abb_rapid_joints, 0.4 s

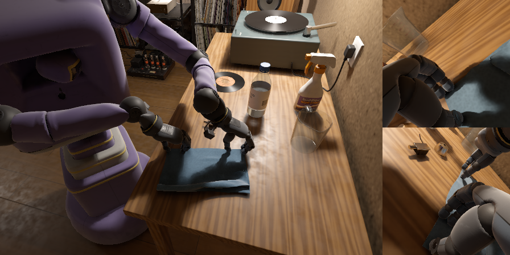R joints 75 -20 -95 63 -134 52 -144, 428 257 16, 0 0 -100, 53 85 0, 32, tips 17 16 106, 26 63 106, 7 63 106. L joints 34 46 -28 103 15 -97 83, 529 425 16, 1 -1 -100, -52 -86 0, 31, tips 17 -17 106, 26 -64 107, 7 -64 107. Torso joints 256. Camera 883 89 566, -65 33 -69, 48 87 -4
T_ROB_R: MoveAbsJ [75.2,-20.4,-94.5,63.4,-133.6,52.0,-143.8], vmax, fine, tool0;
T_ROB_R: g_MoveTo 31.6;
T_ROB_R: Set_thumb [16.8,16.1,105.9];
T_ROB_R: Set_index [26.3,63.3,106.4];
T_ROB_R: Set_middle [7.2,63.3,106.4];
T_ROB_L: MoveAbsJ [33.5,46.3,-28.4,103.2,14.6,-96.9,82.9], vmax, fine, tool0;
T_ROB_L: g_MoveTo 31.2;
T_ROB_L: Set_thumb [16.6,-16.7,105.9];
T_ROB_L: Set_index [26.3,-63.5,106.7];
T_ROB_L: Set_middle [7.2,-63.5,106.7];
Set_torso [255.7];

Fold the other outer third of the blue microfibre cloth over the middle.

T_ROB_R: MoveAbsJ [75.0,-21.9,-94.6,60.4,-132.8,51.1,-145.3], vmax, fine, tool0;
T_ROB_R: g_MoveTo 14.7;
T_ROB_R: Set_thumb [16.7,24.7,106.0];
T_ROB_R: Set_index [26.3,54.4,106.4];
T_ROB_R: Set_middle [7.2,54.4,106.4];
T_ROB_L: MoveAbsJ [32.7,46.0,-29.3,104.5,12.4,-97.4,84.2], vmax, fine, tool0;
T_ROB_L: g_MoveTo 14.8;
T_ROB_L: Set_thumb [16.4,-24.5,106.0];
T_ROB_L: Set_index [26.3,-54.6,106.6];
T_ROB_L: Set_middle [7.2,-54.6,106.6];
